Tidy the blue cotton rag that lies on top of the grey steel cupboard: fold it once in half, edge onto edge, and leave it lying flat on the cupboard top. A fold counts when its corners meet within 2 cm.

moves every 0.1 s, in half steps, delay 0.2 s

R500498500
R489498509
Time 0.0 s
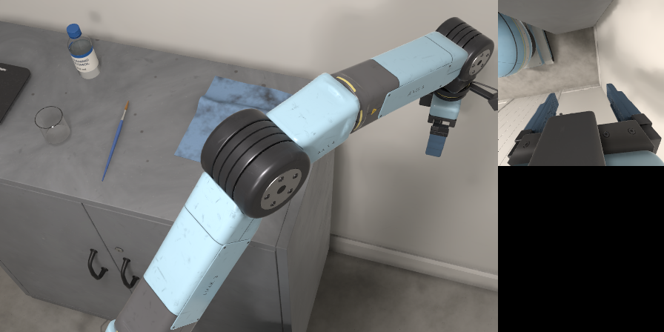C556 R573773443500600500530500595094e489691375

R470498523
R448498540500502500500
R433498552
R424500559500502500500
R422500561
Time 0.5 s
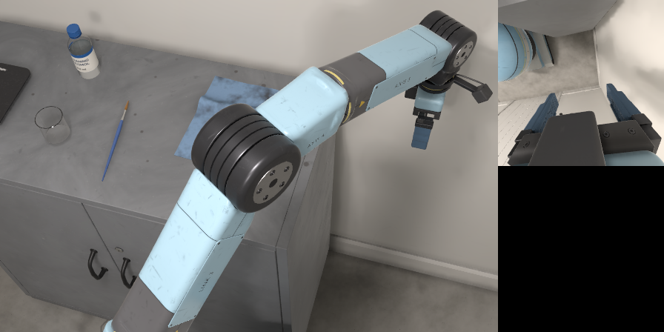C556 R563774451500600500531500595094e484689377

R424498561500502500500
R424500561
R422502561
R422504561500502500500
R424504559
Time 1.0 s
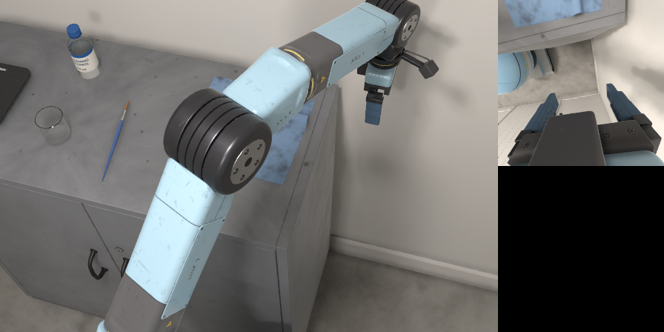C556 R542774467500600500532500595094e475688384

R424506559
R428506556
R433508554500502502500
R443506547
R454506537500502500500
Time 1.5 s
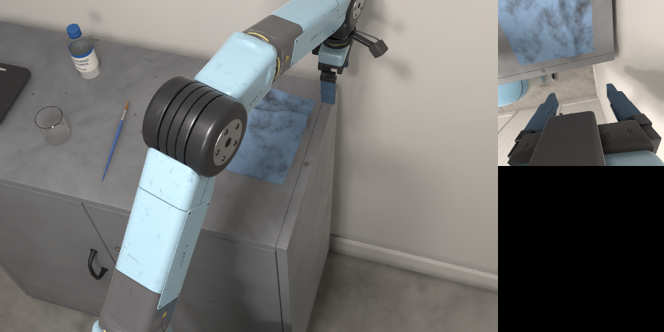C556 R522776482500600500534500594094e467689391

R470502521
R489502509
hold
R500498500
hold
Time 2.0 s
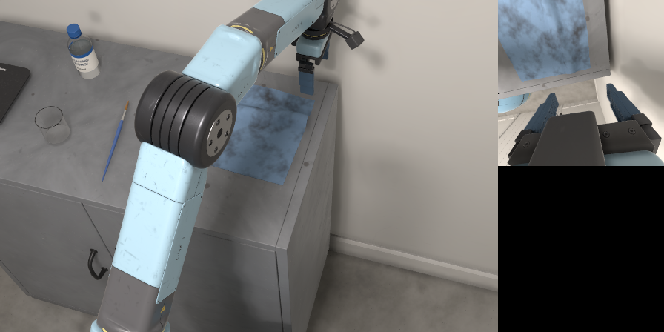C556 R516778488500600499535500594094e465690394

hold
hold
hold
R500496500
hold
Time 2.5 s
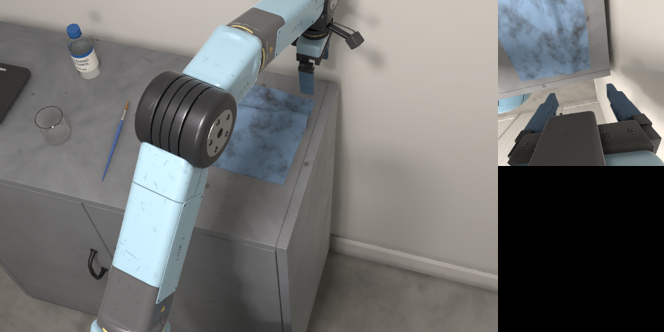C556 R516777488500600500535500594094e465690394

hold
R500502500500500500487
R495524509
R488550517500500500476
R482572522
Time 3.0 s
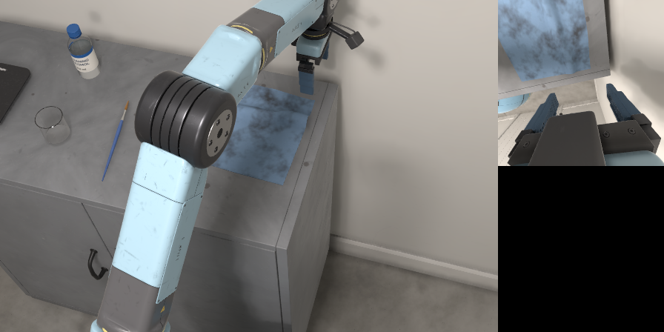C556 R515781489500600500535500594080e465690395

R484580520502500500484e513526525
R488582515
R493578511500498500500
R493568507
R498558502
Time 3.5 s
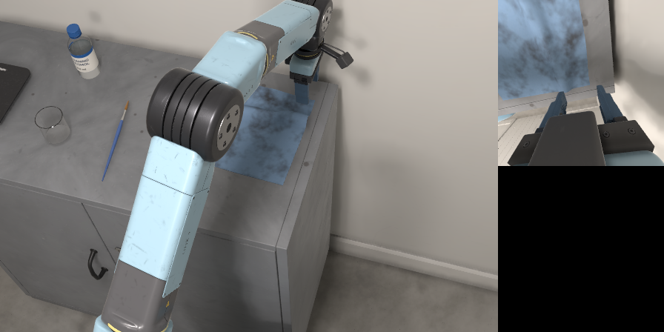C556 R511803494500600500534500594059e467697402

R500542500
R500530500
R500512500
R500504500
hold
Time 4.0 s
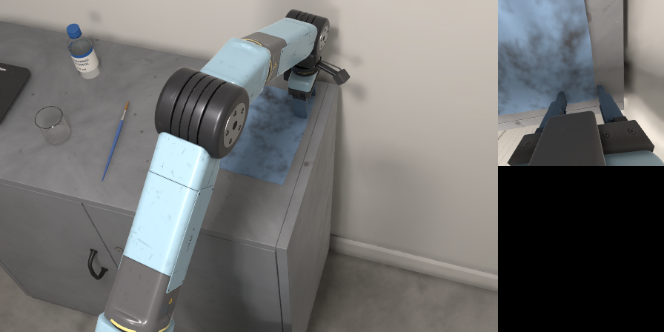C556 R511811494500600500534500594059e469701405

hold
R500504498502500500490
R499504494502500500490
R497504492500500500490
R497504494500500500490
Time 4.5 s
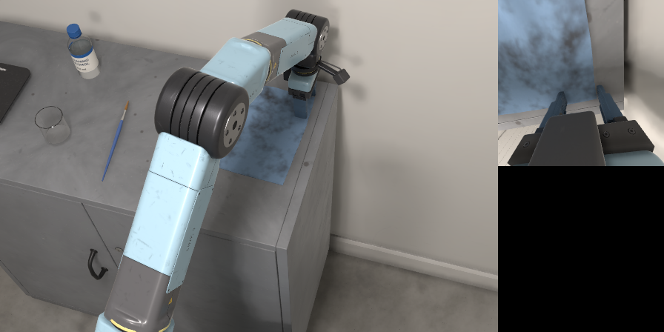C556 R511811493500600500534500594052e468700405

R497504494502500500490
R499504494502500500490
R499504492502500500490
R499502494502500500490
R497502492500500500490
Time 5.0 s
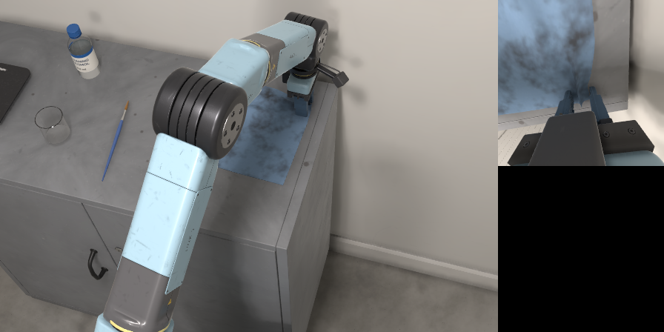C556 R510811492500600500534500594028e468699404

R497502494500500500490
R500496496500500500491
R500488496500500500493
R497478490500500500495
R494468485
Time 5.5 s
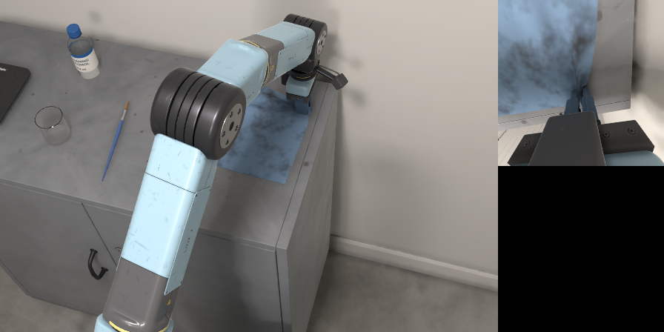C556 R510810490500600500534500594003e467698402

R493458477
R489454469
R488452461
R485456457
R485462453
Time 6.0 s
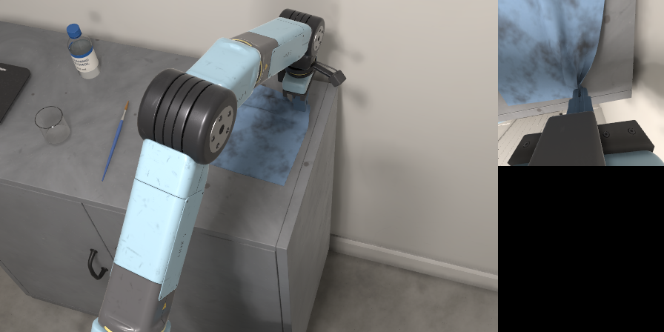C556 R507800483500600500534500594003e464690395

R483472452
R482480448
R482488446
R484494449
R487498459
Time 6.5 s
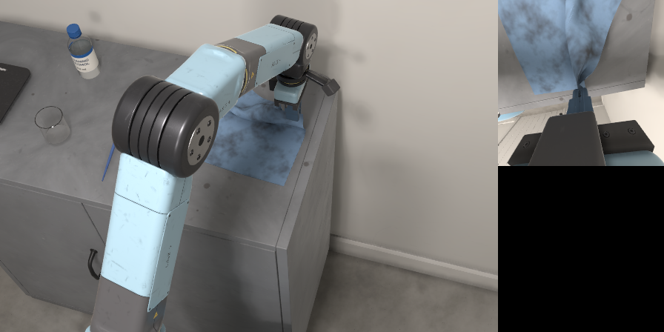C556 R502793468500600500534500594003e458681383

R493498477
hold
hold
hold
R498502484508502497500
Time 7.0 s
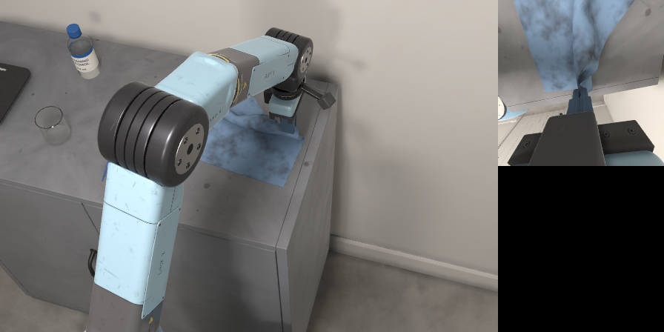C556 R501793464500600500534500594003e457678379

R495506470513502494500
R491510459517502494500
R489518457517502494500
R489522455517502494500
R490528461517502492500
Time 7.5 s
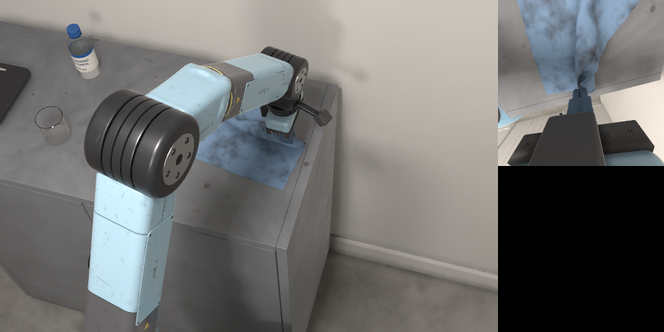C556 R499796456504599511535488593003e453673371

R492534467517504492500
R493540475517502494500
R496536480517502494500
R498528486517502494500
R499514492
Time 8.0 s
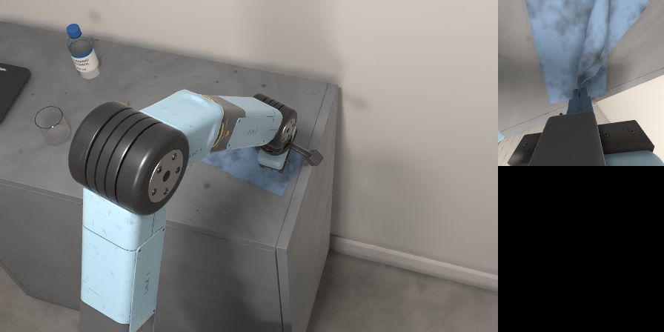C556 R497807448512595529536469588003e452671365

hold
R498500500
hold
R500498502500500500508
R503496506
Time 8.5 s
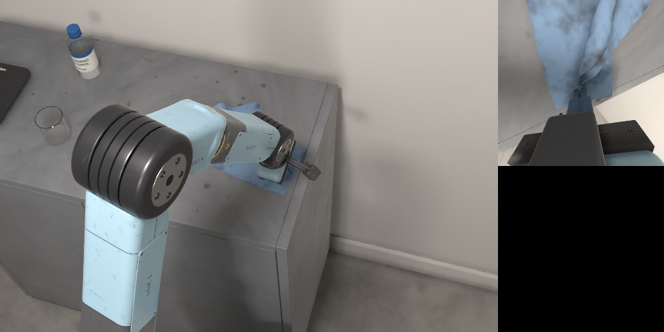C556 R497808447513594531536466587003e453671364

R503496510500500500519
R505494511
R505490510
R500476498
R495456492500500500517
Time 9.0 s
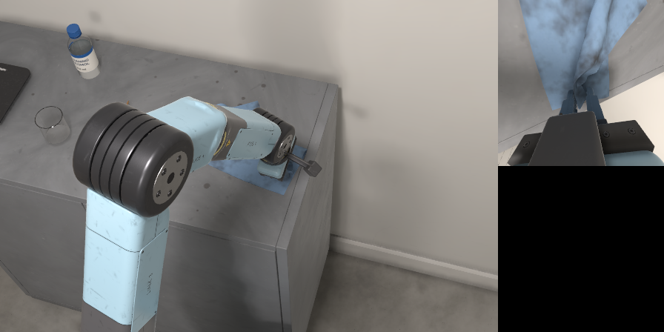C556 R498807449513594531536466587022e453671365

R490436501494500503500
R486428522488500503525
R477428547487500506500
R467438570487500506526
R461454587485500506500
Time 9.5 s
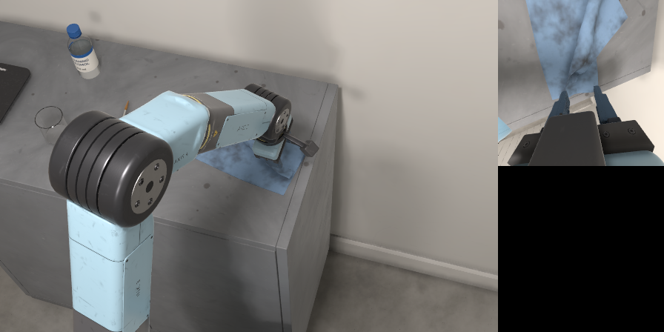C556 R493790455510597524537474589060e446668361

R460468595485500506526
R463480599487500507500e516532575
R465488598487500507512e519540580
R470496594487500506500e517546585
R473500587487500506500
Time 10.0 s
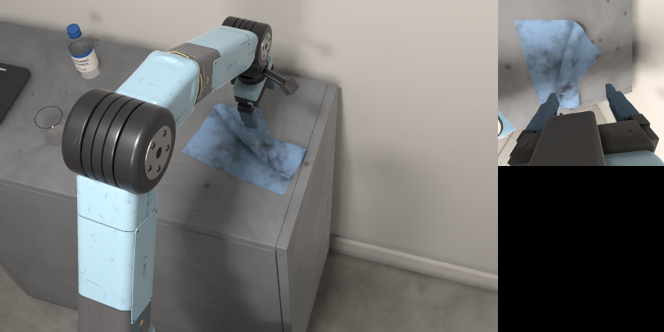C556 R484784478505599512538488592094e448675378

R480504573487500506500
R484504556487500506500
R493502529
R499500510
R500496500
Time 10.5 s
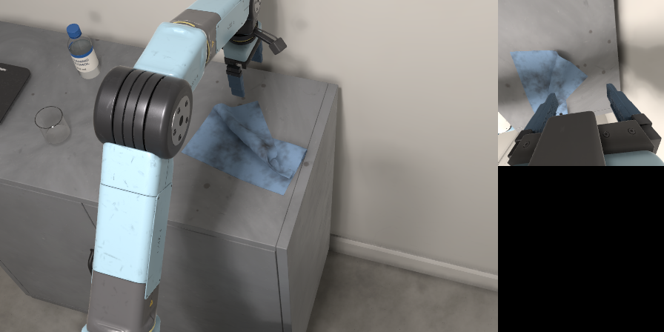C556 R479785495500600500538500592094e451686396

hold
hold
hold
R506526499498504502474
R510556501496508502460
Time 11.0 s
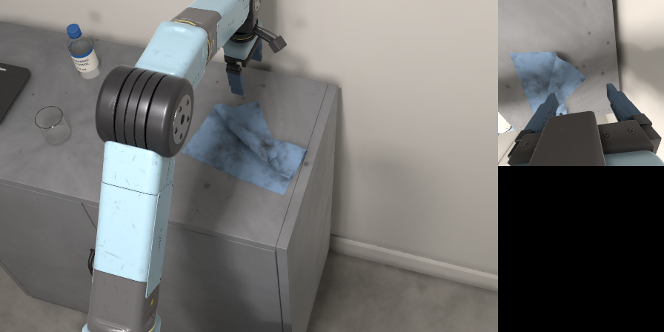C556 R479785495500600500538500592094e451686395

R512580501496510500460
R510584499498510500460
R508576499498510502460
R504560500498510502500
R500544500
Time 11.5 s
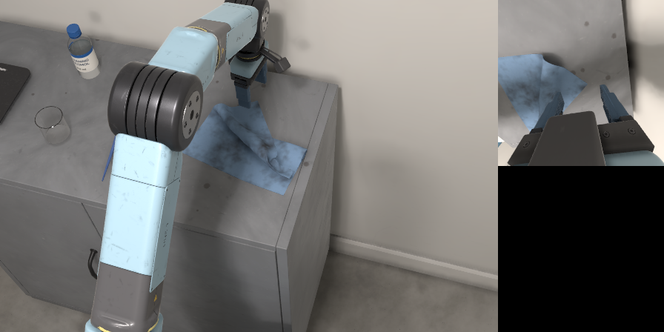C556 R481804496499600497546503589062e454693403

R500530498
R502512498
hold
hold
R500500500500500500490
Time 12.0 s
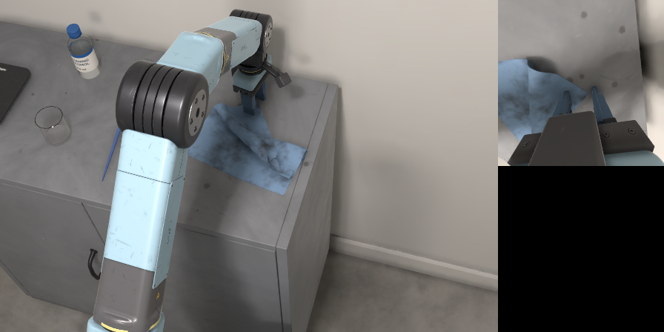C556 R481811495498600497548503588040e455695406

R500500498500500500480
hold
R500500498
R500500498500500500490
R500500498500500500490
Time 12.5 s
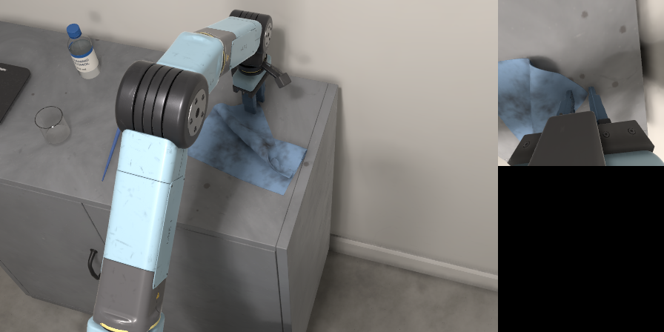C556 R481811495498600497548504588020e454695406

hold
R500502500500500500497
hold
R500502500500500500504
R500502500500500500495
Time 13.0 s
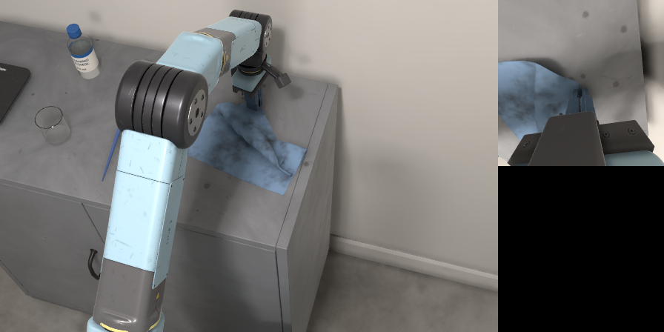C556 R481811495498600497548504588006e454695406

R500502498
R500500498
R500494498
R500486498500502500500
R497476490505508493500
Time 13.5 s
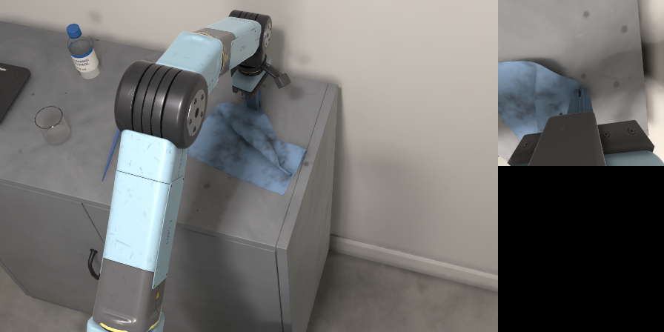C556 R481810495498600497548504588002e454695405

R492468481509516489500
R485458470511520487500
R480454464510522485500
R471454459510520485500
R465462460511520487500
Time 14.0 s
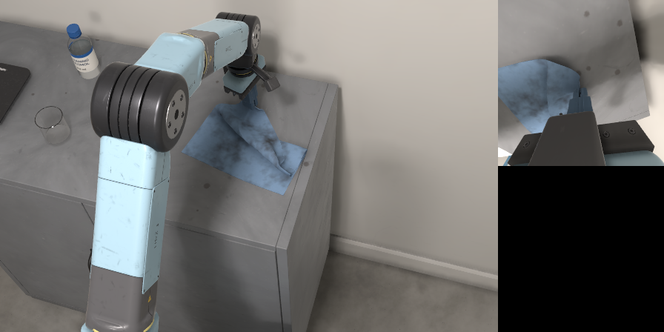C556 R477801488509599505561490578002e445685396

R461468460511520487500
R455472461511520487500
R451478459510522485500
R451484459510522485500
R451488459511520487500
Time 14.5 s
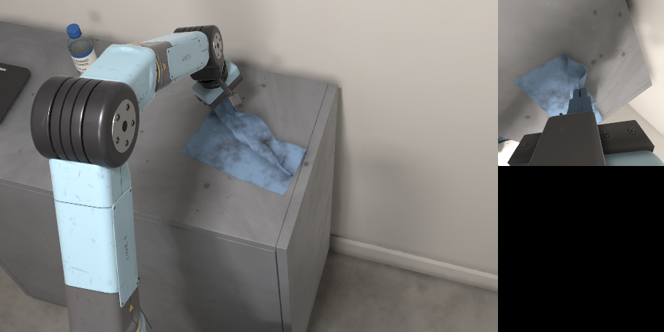C556 R466794477524596512573474564002e431675382

R455490459511520487500
R459492460511520487500
R466494468509520487500
R480496482505512491500
hold
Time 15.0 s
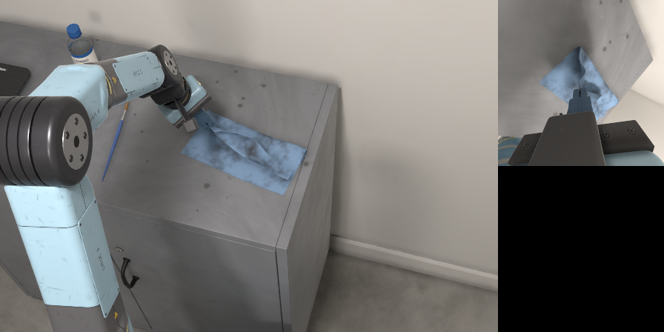C556 R455792467537591516579460547002e419670372

R502498498500502500500
hold
hold
hold
hold
hold
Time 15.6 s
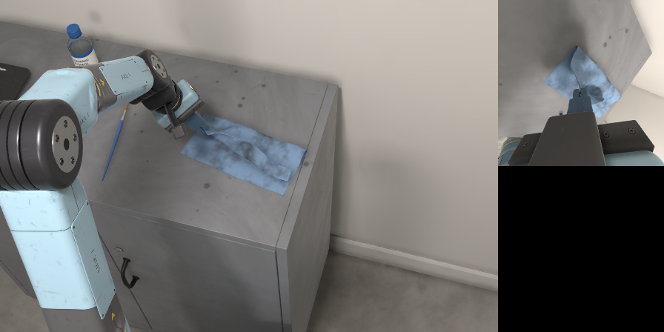C556 R455792467538591515579460546002e418670371

hold
R488508497504506496500e492502505
R475520493507512491500
R465530490509514489500
R462534488509514489500
R464540488509514489500
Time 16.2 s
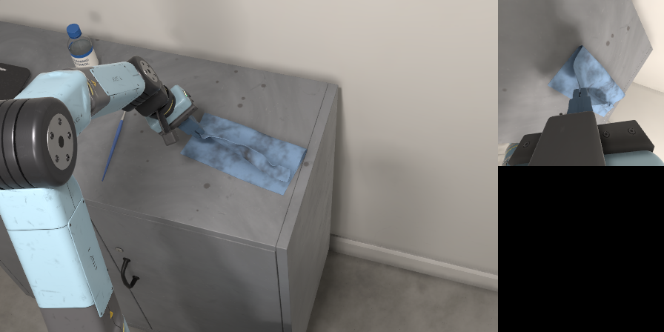C556 R449797465545588516580453537002e414671373

R469544489509514489500
R477540492509516489500
R485530496507514491500
R494516497503508494500
R498502498502502498500
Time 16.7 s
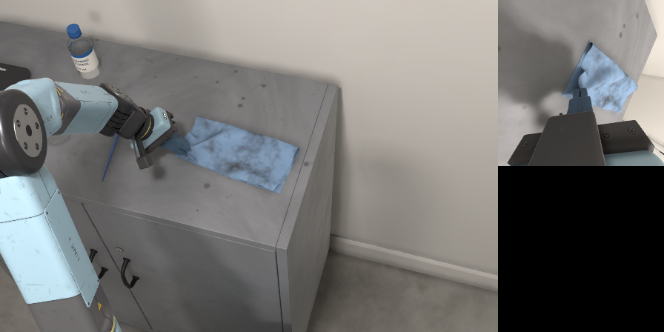C556 R443807463554583516579444524002e401676380

R500498498
hold
hold
R504494502500500500510
R508492503500500500520
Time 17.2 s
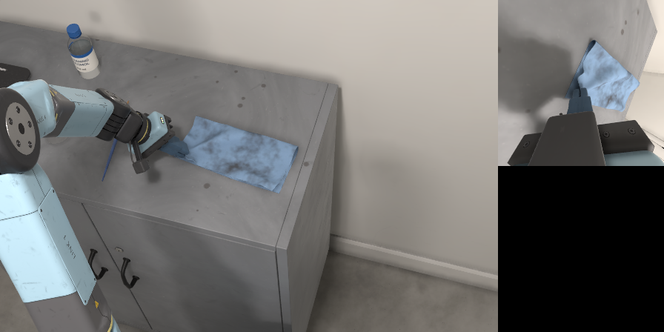C556 R442808463555582516579443523002e400676380

R512490503
R508488501
R496476498
R483462494500504502515
R487452493501512510500
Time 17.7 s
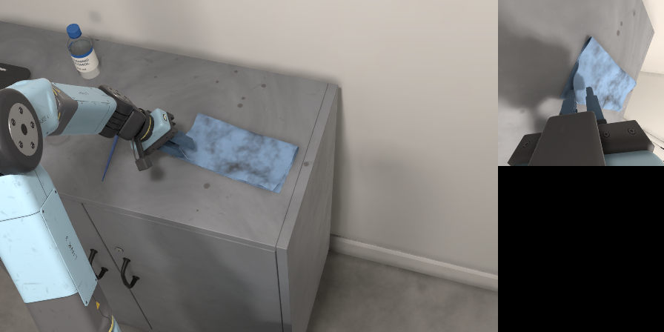C556 R443805463555582516579443523022e401675378

R499448494502522518521
R511444489503528524500
R516442482501528524521
R523444475501526524500
R529450471503528524520
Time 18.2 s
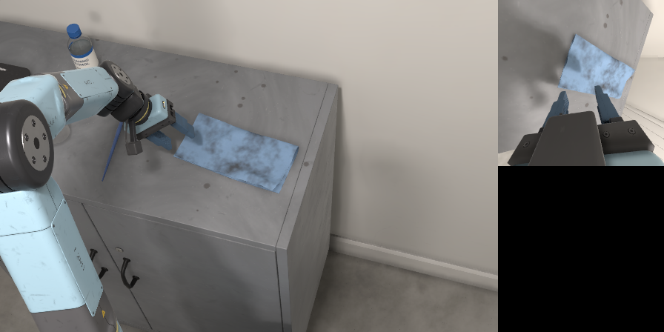C556 R443791460544590508590456506061e410670368

R534454466503528524500
R534458462503528524519
R536462460501528524500
R538466460501528524500
R536470462503528524500
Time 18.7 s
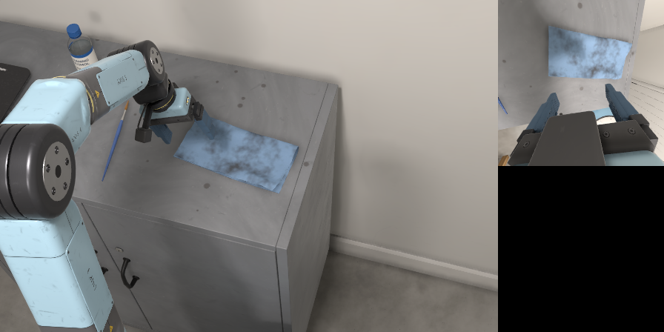C556 R452779451524597501595477481094e420665357

R534474462503526524500
R529480469501526524500
R522484477500526522500
R513490487502516514500
hold
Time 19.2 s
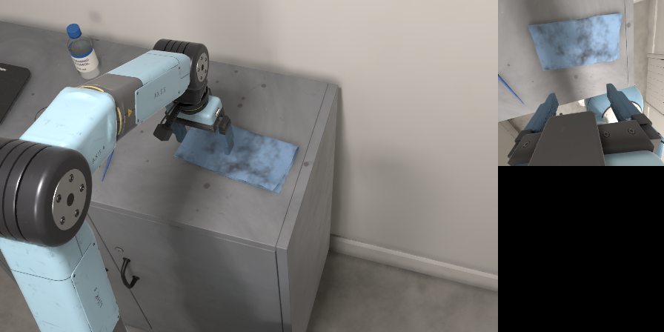C556 R460773442501600500590499456094e425663350

hold
hold
hold
hold
hold
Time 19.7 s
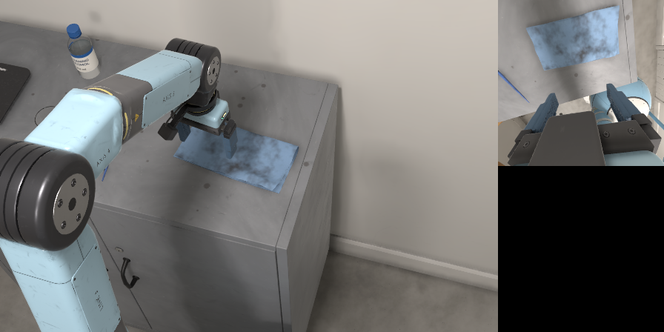C556 R460773442500600500590500455094e426663349

hold
hold
hold
hold
hold
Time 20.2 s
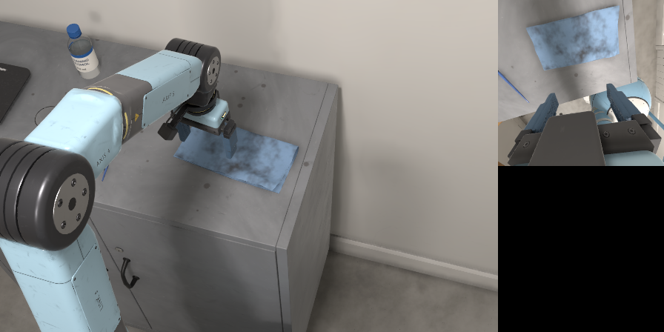C556 R460773442500600500590500456094e426663349

done
